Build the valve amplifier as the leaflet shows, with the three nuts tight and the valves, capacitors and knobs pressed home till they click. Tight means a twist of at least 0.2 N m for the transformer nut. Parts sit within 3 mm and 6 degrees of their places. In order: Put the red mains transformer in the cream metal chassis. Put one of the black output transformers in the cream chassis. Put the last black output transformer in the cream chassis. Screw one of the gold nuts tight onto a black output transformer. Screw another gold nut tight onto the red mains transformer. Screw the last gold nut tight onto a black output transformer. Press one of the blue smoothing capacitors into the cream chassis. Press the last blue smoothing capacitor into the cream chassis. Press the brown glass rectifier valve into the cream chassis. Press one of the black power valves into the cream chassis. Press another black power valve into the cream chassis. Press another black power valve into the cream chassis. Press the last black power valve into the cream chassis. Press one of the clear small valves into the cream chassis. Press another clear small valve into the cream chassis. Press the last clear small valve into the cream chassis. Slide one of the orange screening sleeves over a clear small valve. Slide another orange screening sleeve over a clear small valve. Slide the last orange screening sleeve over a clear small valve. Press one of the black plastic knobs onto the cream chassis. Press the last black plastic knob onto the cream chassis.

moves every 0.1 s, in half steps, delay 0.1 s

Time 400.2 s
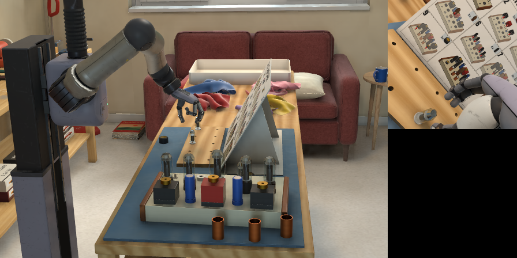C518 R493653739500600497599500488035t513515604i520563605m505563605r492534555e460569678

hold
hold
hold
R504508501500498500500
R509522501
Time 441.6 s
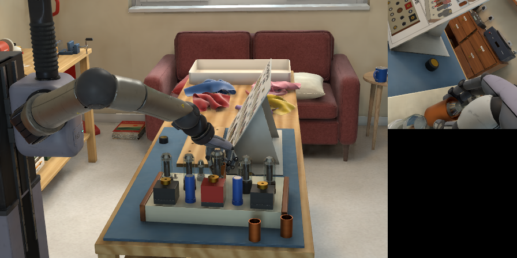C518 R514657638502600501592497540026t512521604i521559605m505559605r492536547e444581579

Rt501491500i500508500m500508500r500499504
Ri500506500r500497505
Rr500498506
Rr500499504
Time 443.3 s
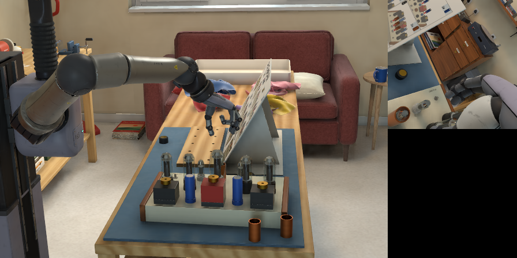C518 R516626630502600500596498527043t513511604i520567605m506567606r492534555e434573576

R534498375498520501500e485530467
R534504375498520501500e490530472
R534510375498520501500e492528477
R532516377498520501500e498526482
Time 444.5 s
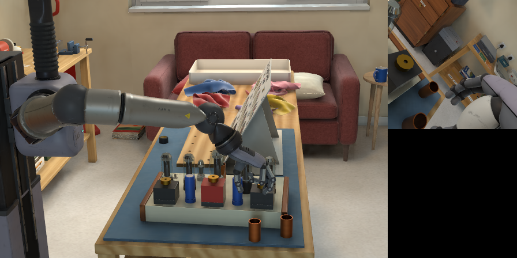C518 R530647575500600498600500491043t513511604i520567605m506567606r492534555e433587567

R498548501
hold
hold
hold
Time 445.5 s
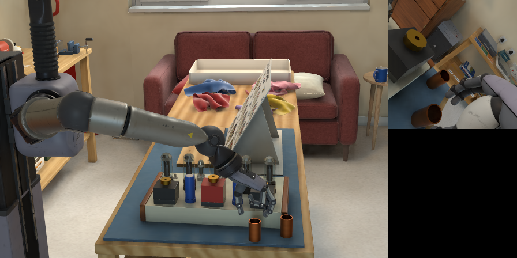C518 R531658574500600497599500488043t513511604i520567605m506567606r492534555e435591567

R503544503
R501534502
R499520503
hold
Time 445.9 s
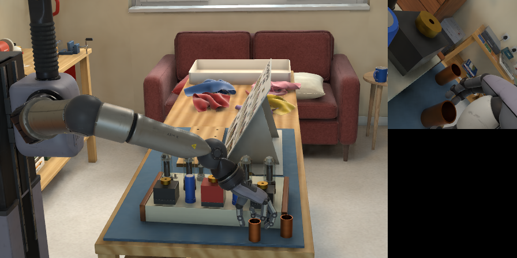C518 R531666575499600497599500488043t513511604i520567605m506567606r492534555e438593568

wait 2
R499498503
hold
Rt500504501i500496500m500495500
R499498503t500512501i500488500m500488500
Rt500505500i499497500m500497499
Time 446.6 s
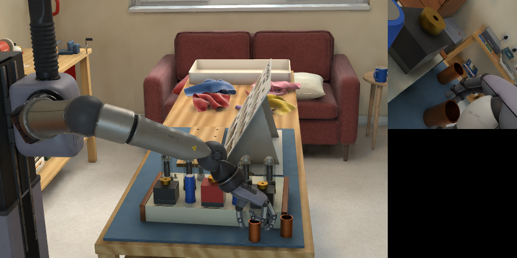C518 R531667575500600497599500488041t513512604i520566605m506566606r492534555e439594568

Ri499497500m500497500
Rt500502500i500498500m500498500
Rt501509498i500493499m499494499r500500499
Rt500502500i500496500m500496500r500500501
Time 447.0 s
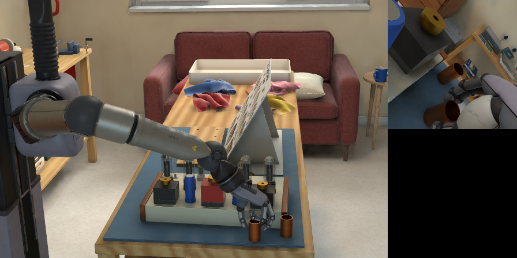C518 R531667575500600497599500488028t513518605i520559606m506559606r492534555e439594568

Rt500503499m500498499
Rt500510498i499495499m500495498r500500499
Rt501518496i499492498m499492497r500500497
Rt502519495i499492497m499491497
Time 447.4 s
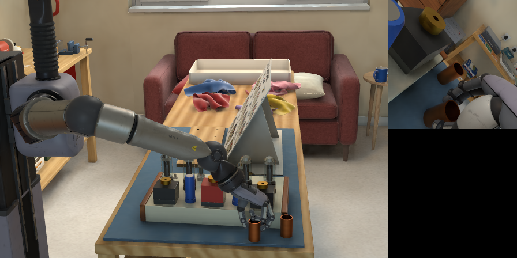C518 R531667575500600497599500488024t513520604i520556606m505557605r492534555e439594568

R499490503i499491497m500490496r500500498
R498478501r500500498
R498460501t500512497i499494499m500492498r500500498
R496450501m500493498r500500498
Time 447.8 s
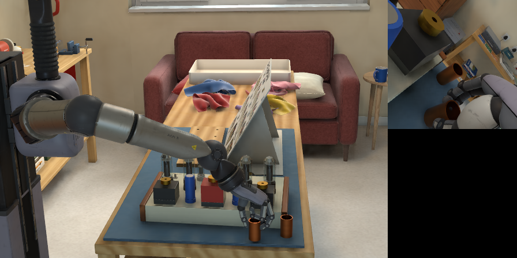C518 R531666575500600497599500488021t513522604i520555605m505557605r492534552e438593568

R499458503r500500498
R499476503t500511497r500500498
Rt500510498i499495499m500494498r500501498
Rt501509498i499496499r500501498
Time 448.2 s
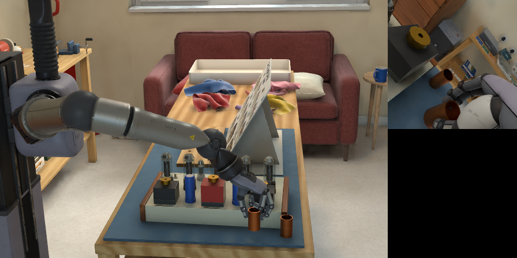C518 R531659575500600497599500488022t512521604i520555605m505557605r492534549e437591568

Rt501509498
R499492503t501508498m500495499r500501499
R497462503498506501500i500497499e493490498
R497428505498512501500
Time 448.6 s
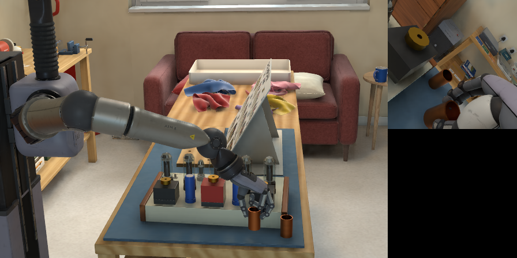C518 R531659575500600497599500488023t512521605i520556606m505557605r492535548e437591568

R496396512499520498500
R494380519500522500500i499496499
R487378532500524500500t501509498m500494498
R480382547500524500500e484446522
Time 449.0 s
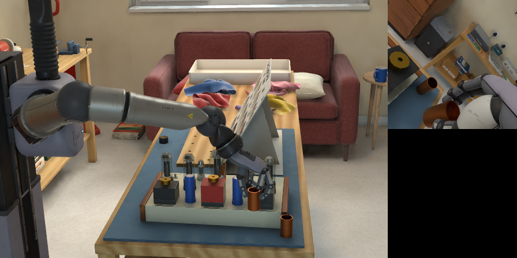C518 R531644576500600497598500479023t513521604i520556605m506557606r492536547e434585569

R470394567500524500500t501510498
R462406587500524500500i499495499
R454430602498524501500t500511498
R449454612498524501500t500512497m499493497
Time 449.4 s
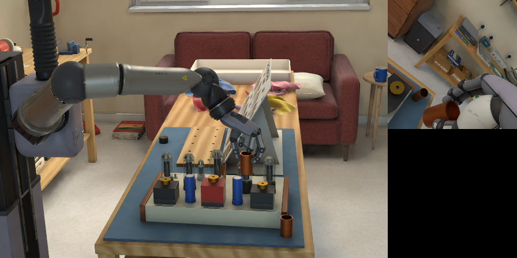C518 R526626586499600498594500465023t513521604i520556605m506557606r492536547e431575573

R448474615500524500500t501513497i499494498e496452544
R446484615500524500500t501512497i499495498e501458546
R446492615501524502500t501511498m500494498
R445496618501524502500t501512497
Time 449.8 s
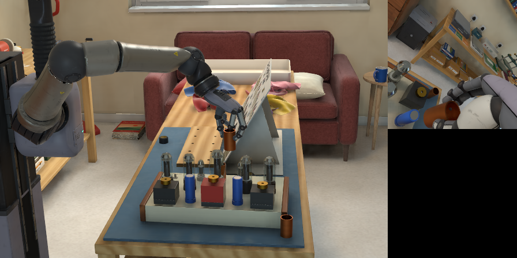C518 R518619605499600497587499452022t513521605i520555605m505556605r492536547e430565581

R445502620501524502500t501515496i500494499m500493497
R445504620500524500500e514466573
R446514615500524500500m500492497e519474574
R452526607500522500500t501514496
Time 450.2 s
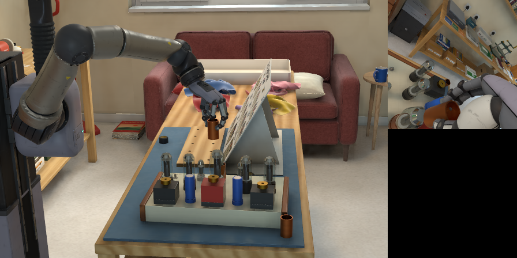C518 R508620625498600497580500439022t513521604i520555605m505556605r492536547e432558593

R466554579500522500500t501513497m500493498
R479578549500520500500t501512497i499495499
R491586522t500511497
R498574507t500508498i499496499m500494498e531520517
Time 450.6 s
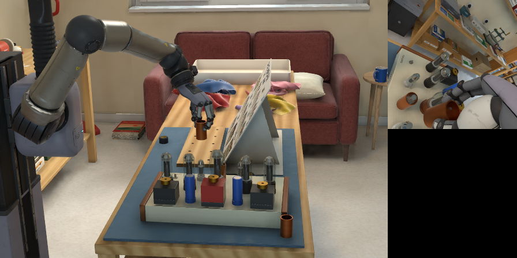C518 R501627640498600497571499429022t513522604i521555605m505557605r492536547e436556605

R501546502t500506499i499497499m500496499
Ri499498499r500500501
hold
R498498501500502500500t501508498
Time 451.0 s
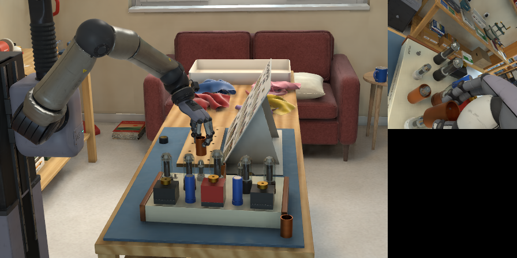C518 R501637641498600498569500427023t512520605i520555605m505557606r492536547e440559608

Rt501509498i499496499m500495498
Rt501510498m500494498
Rt501512497i499495499r500500499
R499504503497500503500m500493498
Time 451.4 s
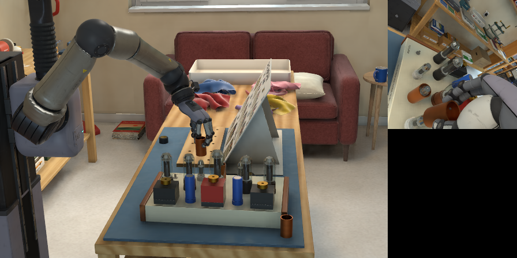C518 R501637641498600498568500427023t513521604i520556605m505557606r492536548e440559608

R498512501494498506500
R498532501
R497550499
R498564501t501511498
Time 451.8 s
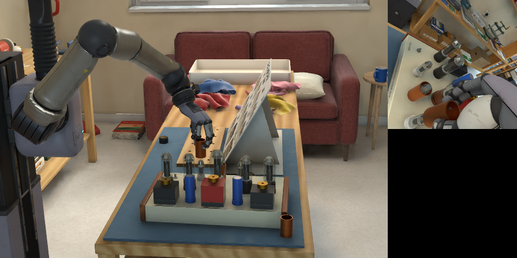C518 R501639640496600495569500427022t513521604i520556605m506557606r492536547e442559609

R498566501t500510498e529524511
R499552503m500494498
R498532501i499496499
R498514501t501509498
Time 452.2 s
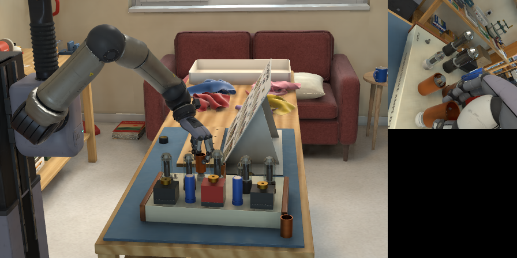C518 R501650640495600495569500427022t513521605i520555605m506556606r492536547e446563611

Ri500497499m500495498
hold
Rt500509498
Rt500510498i499496499
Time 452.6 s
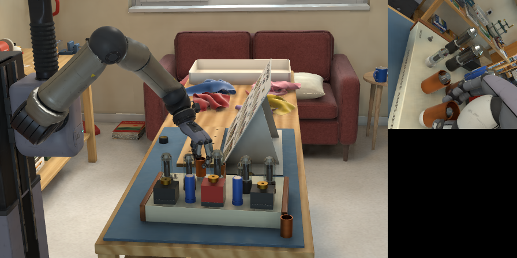C518 R501652640495600495569500427023t513521605i520555605m506557606r492536547e447564612

Rt500511497m499494497
R499502503t501512497
R499506503i499495499m500493498
R501510502t501515496i499493498m500491497
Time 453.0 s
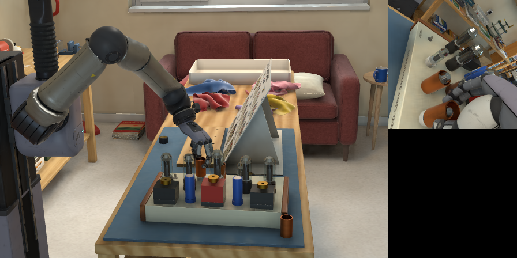C518 R501652640495600495569500427022t513521604i520556605m505557605r492536547e447564612

R501512502t501517495i499492498
R501510502t501516495i499493498
Rt501515496
hold
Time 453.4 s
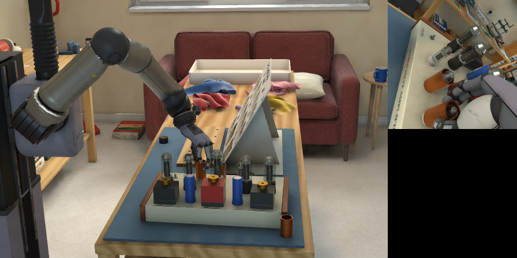C518 R501654641495600495569500427021t513522604i520555605m505556605r492536547e448565612

Rt501512497i499495499m500493497
Rt500510498i499496499m500494498
Rt500509498
R499502503i499496499
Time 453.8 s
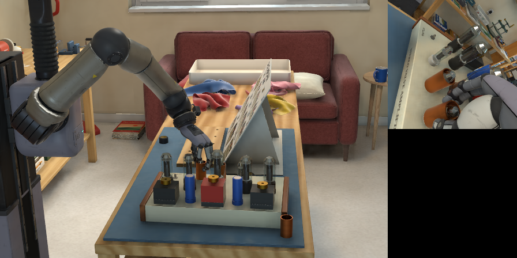C518 R501655641495600495569500427022t513521604i520555605m505557605r492536547e448565612

R499504503
R499506503
R500506500
R500504500
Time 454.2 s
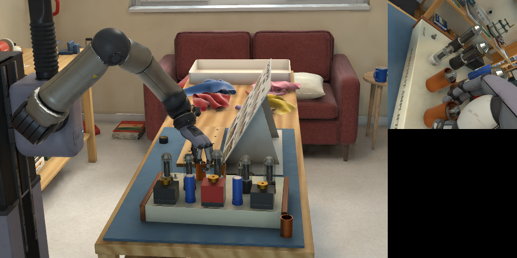C518 R501655641495600495569500427022t512521605i520555605m505557605r492536547e448565613

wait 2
Rt500505499i500498500m500497499
Rt501500500i500499500m500499500
R498502501t500499500i500502500m500502500
Rt500498500i500503500m500503500
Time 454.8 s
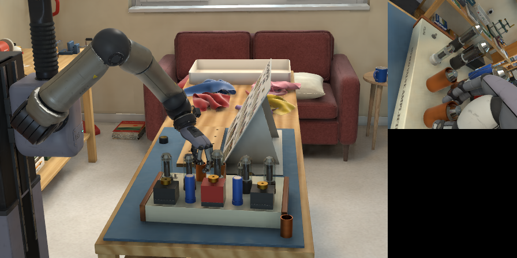C518 R501656641495600495569500427024t512520605i520556605m505557605r492536547e448565613

Rt500497500i500504500m500504500
Rt500492500i500508500m500507500r500499502
Ri500509500m500507500r500499504
Rr500499505
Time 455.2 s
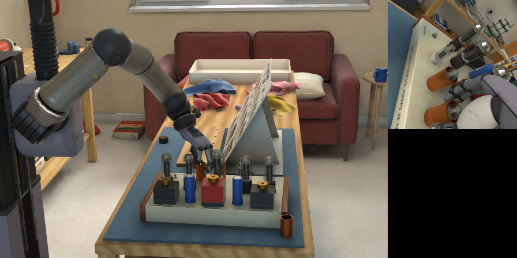C518 R501656641495600495569500427036t512514605i520562605m505563605r492535548e449565613

Rm500503500r500499505
Rr500499504
hold
hold
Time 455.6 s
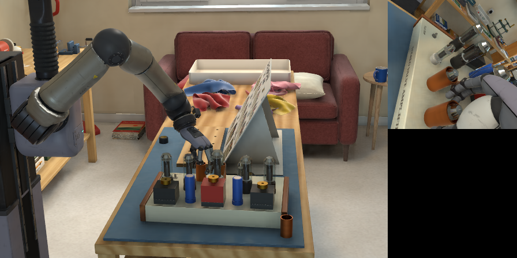C518 R501656641495600495569500427043t512511605i520567605m505567605r492534555e449565613

R498482501r500500501
R498454501
R500422500500498500500e469472477
R499394498500492500500e457466466
R510384486500486500500e452468453
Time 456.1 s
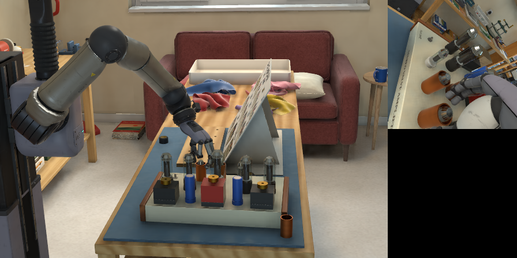C518 R501650640495600495569500428044t512511605i520567605m505567605r492534555e446563611

R524390464502478499500
R547416440502476499500
R565448417502474499500
R579478402500474500500
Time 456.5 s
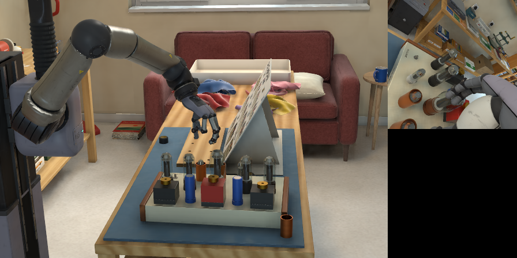C518 R504632635496600495576500436044t512511605i520567605m505567605r492534555e438558602

R585496395500472500500e504542431
R585502395499472498500e510548435
R581502397501474497500
R579504397501474497500
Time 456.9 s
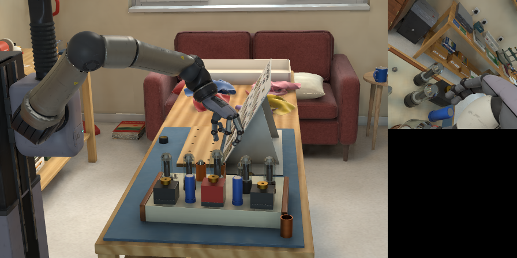C518 R519629618496600496586501449044t512511605i520567605m505567605r492534555e438564591

R577506398501474497500
R578514400501472497500
R576528400501472497500
R572546406499474498500
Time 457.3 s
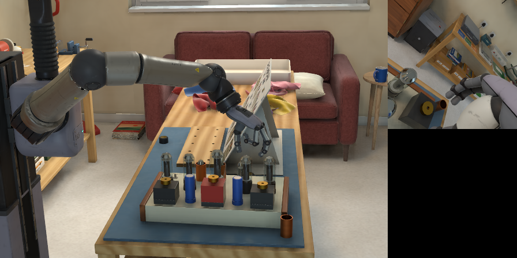C518 R533630600498600496593501463044t512511605i520567605m505567605r492534555e441573583

R565566411499474498500
R557580424501474497500
R546594436501474497500
R532592458501480497500e530586494
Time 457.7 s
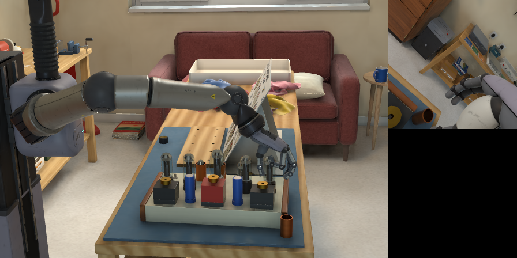C518 R545641584499600497598501478044t512511605i520567605m505567605r492534555e448586581

R518584479499486498500e521564499
R507560496e513540500
R503532501
hold
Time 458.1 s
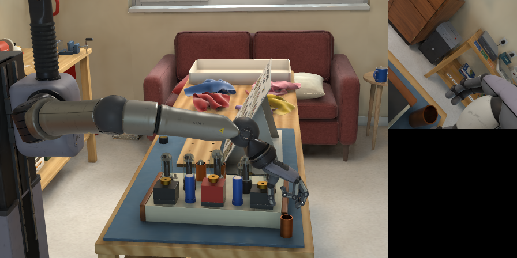C518 R550656578499600497599500488044t512511605i520567605m505567605r492534555e452598581

hold
hold
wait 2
R497496505
hold
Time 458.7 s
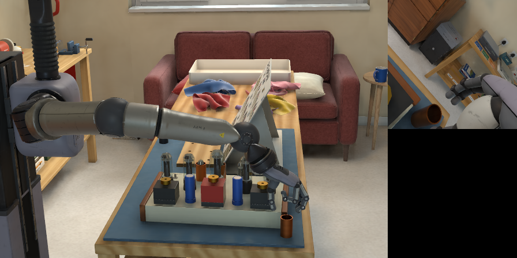C518 R550657578500600497599500488044t512511605i520567605m505567605r492534555e452599581

hold
hold
R498518501
R498538501
R501550502
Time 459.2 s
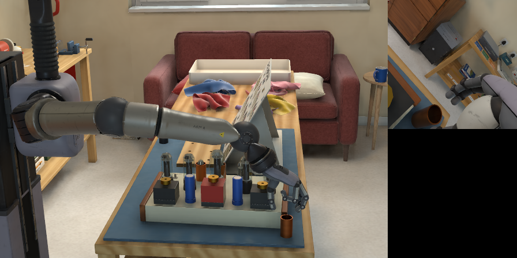C518 R550658578500600497599500488044t512511605i520567605m505567605r492534555e452599581

R501546502
R501534502
R499520503
hold
